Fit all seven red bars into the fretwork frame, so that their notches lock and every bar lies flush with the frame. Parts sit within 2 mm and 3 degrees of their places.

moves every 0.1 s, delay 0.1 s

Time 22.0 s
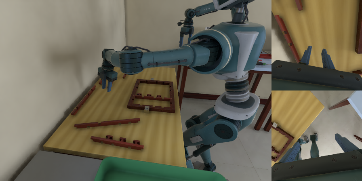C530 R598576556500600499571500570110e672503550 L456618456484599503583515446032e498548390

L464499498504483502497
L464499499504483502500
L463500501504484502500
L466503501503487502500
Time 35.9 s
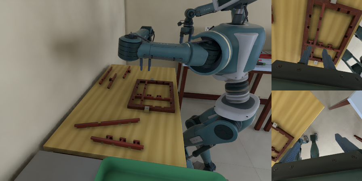C530 R598576556501600499571500570110e672504550 L518593473501600501598499482035e497539401

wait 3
B501499504
B503497514
B505493528
B508490543
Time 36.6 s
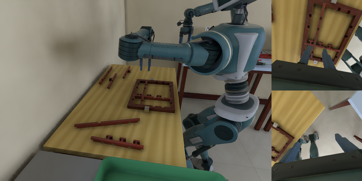C530 R594576556501600499568500573110e668504554 L517593470501600501599499486035e499539398

B511487556
B513485565
B514483571
B515483575
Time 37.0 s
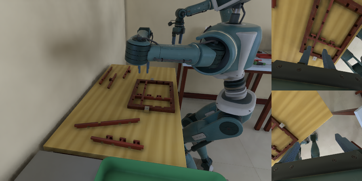C530 R574576557501600499554500584110e646504568 L514593459501600501600499504035e509539384

B515483575
B514484570
B512486563
B510488553
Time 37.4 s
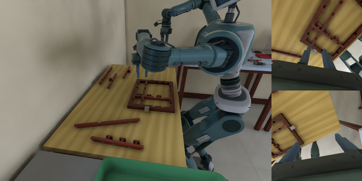C530 R553576554501600499537500593110e620504579 L513593446501600501597499523035e523539370

B508491540
B505494526
hold
B500499503
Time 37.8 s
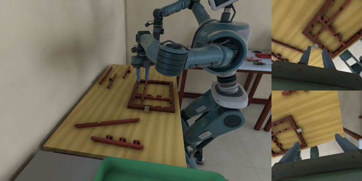C530 R542576550501600500527500596110e608504582 L513593439501600501594499533035e530539366

B500500501
B501499503
B501499505
B501498507
